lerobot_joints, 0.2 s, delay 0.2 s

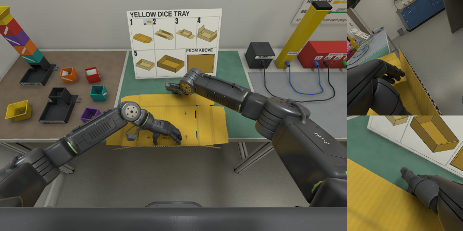R joints 59 16 -80 66 52 -54 61, 587 -3 818, -25 28 -93, 97 1 -26, 0, tips 54 80 67, 20 68 88, 4 70 94, -11 66 89, -27 58 76. L joints 31 33 -57 95 86 -62 -49, 385 26 816, -21 -17 -96, -2 99 -17, 81, tips 12 6 103, 18 -89 104, 3 -90 105, -11 -90 102, -24 -88 86. Torso joints 768. Base. Head 0 57. Camera 124 1 1424, 54 0 -84, 0 -100 0
{"right_j1.pos": 58.7, "right_j2.pos": 15.7, "right_j3.pos": -79.7, "right_j4.pos": 65.6, "right_j5.pos": 51.7, "right_j6.pos": -53.9, "right_j7.pos": 61.1, "right_grip.pos": 0, "right_thumb_x.pos": 53.9, "right_thumb_y.pos": 80.3, "right_thumb_z.pos": 66.9, "right_index_x.pos": 19.6, "right_index_y.pos": 67.7, "right_index_z.pos": 88.1, "right_middle_x.pos": 4.2, "right_middle_y.pos": 70.4, "right_middle_z.pos": 93.7, "right_ring_x.pos": -10.7, "right_ring_y.pos": 66.0, "right_ring_z.pos": 89.1, "right_little_x.pos": -26.7, "right_little_y.pos": 57.7, "right_little_z.pos": 76.3, "left_j1.pos": 30.9, "left_j2.pos": 32.6, "left_j3.pos": -57.0, "left_j4.pos": 94.9, "left_j5.pos": 85.6, "left_j6.pos": -61.8, "left_j7.pos": -49.4, "left_grip.pos": 100, "left_thumb_x.pos": 12.3, "left_thumb_y.pos": 6.4, "left_thumb_z.pos": 103.5, "left_index_x.pos": 17.6, "left_index_y.pos": -89.1, "left_index_z.pos": 104.2, "left_middle_x.pos": 3.5, "left_middle_y.pos": -89.8, "left_middle_z.pos": 105.4, "left_ring_x.pos": -10.6, "left_ring_y.pos": -90.0, "left_ring_z.pos": 102.1, "left_little_x.pos": -23.7, "left_little_y.pos": -87.9, "left_little_z.pos": 85.7, "t1.pos": 768.2, "forward.pos": 0.0, "left.pos": 0.0, "turn_left.pos": 0.0, "pan.pos": 0.0, "tilt.pos": 57.4}

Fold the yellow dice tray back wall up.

{"right_j1.pos": 57.2, "right_j2.pos": 18.5, "right_j3.pos": -79.9, "right_j4.pos": 72.1, "right_j5.pos": 49.0, "right_j6.pos": -55.1, "right_j7.pos": 65.3, "right_grip.pos": 0, "right_thumb_x.pos": 53.5, "right_thumb_y.pos": 80.8, "right_thumb_z.pos": 66.8, "right_index_x.pos": 19.6, "right_index_y.pos": 67.9, "right_index_z.pos": 87.6, "right_middle_x.pos": 4.2, "right_middle_y.pos": 70.3, "right_middle_z.pos": 93.6, "right_ring_x.pos": -10.7, "right_ring_y.pos": 65.9, "right_ring_z.pos": 89.1, "right_little_x.pos": -26.5, "right_little_y.pos": 57.9, "right_little_z.pos": 76.9, "left_j1.pos": 30.8, "left_j2.pos": 32.6, "left_j3.pos": -56.9, "left_j4.pos": 94.8, "left_j5.pos": 85.7, "left_j6.pos": -61.8, "left_j7.pos": -49.6, "left_grip.pos": 100, "left_thumb_x.pos": 13.3, "left_thumb_y.pos": 6.4, "left_thumb_z.pos": 103.5, "left_index_x.pos": 17.7, "left_index_y.pos": -89.1, "left_index_z.pos": 104.2, "left_middle_x.pos": 3.5, "left_middle_y.pos": -89.9, "left_middle_z.pos": 105.4, "left_ring_x.pos": -10.6, "left_ring_y.pos": -90.1, "left_ring_z.pos": 102.1, "left_little_x.pos": -23.7, "left_little_y.pos": -87.9, "left_little_z.pos": 85.7, "t1.pos": 768.2, "forward.pos": 0.1, "left.pos": 0.0, "turn_left.pos": 0.0, "pan.pos": 0.0, "tilt.pos": 57.3}
